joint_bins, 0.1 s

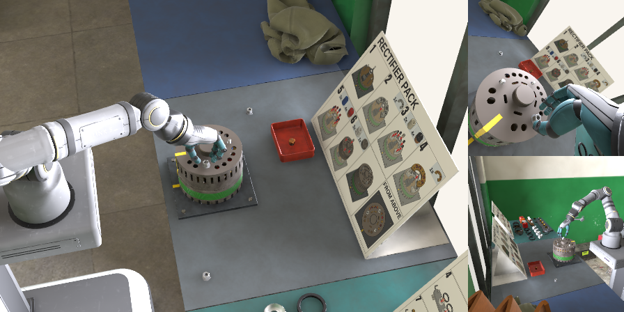R joints 106 46 111 129 -62 42 31, 431 -49 147, 0 0 -100, 100 7 0, 21, tips 13 23 104, 20 56 105, 5 56 105. Torso joints 495. Base. Camera 315 -1001 1279, 12 64 -76, 98 -21 -2

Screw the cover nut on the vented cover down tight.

116 150 125 115 138 146 79 66 128 128 128 128 128 128 128 128 128 128 128 128 128
